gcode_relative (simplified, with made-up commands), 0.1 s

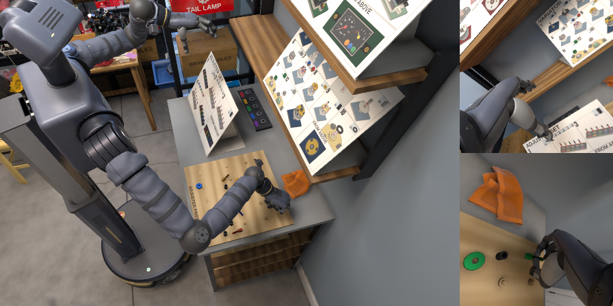R 495 -485 36, -15 -17 -97, 77 -64 0, 0, tips 18 36 106, 19 53 107, 7 44 65, -10 42 58, -21 41 52. L 511 45 492, 38 -15 -91, -85 34 -41, 96, tips 15 12 123, 21 -106 124, 4 -106 125, -13 -107 122, -28 -104 102. Base. Camera 74 -769 1082, 33 48 -81, 82 -57 -1

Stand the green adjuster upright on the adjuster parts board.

T1 G91 G1 X-1.3 Y-1.7 Z2.1 A-6.5 B5.5 C-0.3 S0.0
